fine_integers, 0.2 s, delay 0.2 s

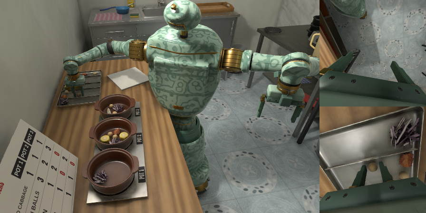R 166 -638 19, 0 0 -100, 44 -90 0, 37. L 400 421 253, 0 0 -100, 0 100 0, 110. Base. Camera 1152 184 794, -77 -23 -60, -28 96 -1
16610,-63815,1908,-30586,-7048,-16,3651,39960,42088,25331,18,-31409,4,11000,0,0,0

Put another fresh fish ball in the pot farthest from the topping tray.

16643,-63786,1907,-30597,-7046,-27,3351,39971,42093,25321,16,-31411,3,11000,-6,-6,4
